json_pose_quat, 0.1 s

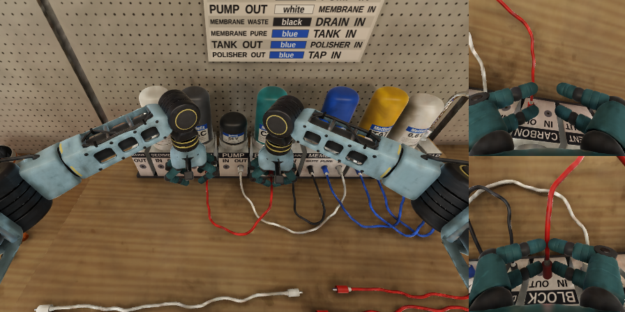R 510 -101 89, 2 0 -100, 6 100 0, 2, tips 19 -9 109, 19 9 109, -19 13 108, -19 -13 109. L 506 108 103, 1 0 -100, -17 99 0, 22, tips 19 19 109, 19 -19 109, -19 -19 109, -19 19 110. Base. Head 0 45. Camera 136 0 568, 71 0 -71, 0 -100 0
{"right": {"position": [0.510, -0.101, 0.089], "rotation": [0.010, 0.028, 1.000, -0.001], "gripper": 0.002, "thumb": [0.019, -0.009, 0.109], "index": [0.019, 0.009, 0.109], "middle": [-0.019, 0.013, 0.108], "ring": [-0.019, -0.013, 0.109]}, "left": {"position": [0.506, 0.108, 0.103], "rotation": [0.004, -0.085, 0.996, -0.002], "gripper": 0.022, "thumb": [0.019, 0.019, 0.109], "index": [0.019, -0.019, 0.109], "middle": [-0.019, -0.019, 0.109], "ring": [-0.019, 0.019, 0.110]}, "base": [0.000, 0.000, 0.000], "head": [-0.001, 0.785]}

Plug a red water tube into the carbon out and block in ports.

{"right": {"position": [0.510, -0.095, 0.088], "rotation": [0.013, 0.024, 1.000, -0.001], "gripper": 0.000, "thumb": [0.019, -0.006, 0.107], "index": [0.019, 0.005, 0.106], "middle": [-0.019, 0.010, 0.107], "ring": [-0.019, -0.010, 0.107]}, "left": {"position": [0.479, 0.128, 0.104], "rotation": [-0.002, -0.170, 0.986, -0.001], "middle": [-0.019, -0.018, 0.110], "ring": [-0.019, 0.019, 0.109]}, "head": [0.000, 0.782]}
